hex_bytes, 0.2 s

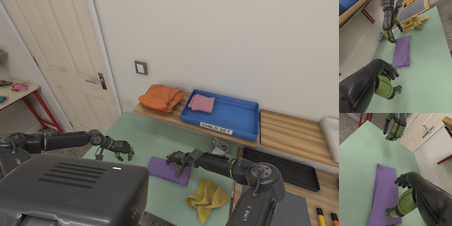R 30 831 475, -1 100 3, -74 -3 68, 76, tips 15 1 125, 21 92 126, 4 92 125, -12 93 121, -28 94 107. L -244 801 512, 0 100 0, -98 0 -22, 24, tips 15 -28 124, 21 -66 125, 4 -66 125, -13 -67 122, -27 -69 109. Base. Camera 923, 0 67 75, 100 0 0

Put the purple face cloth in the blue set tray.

7E48E384183281166D34B800800800800800800800800800800800800800800800800800800800800800C10800800800800800800800800800800800800800800800800800800
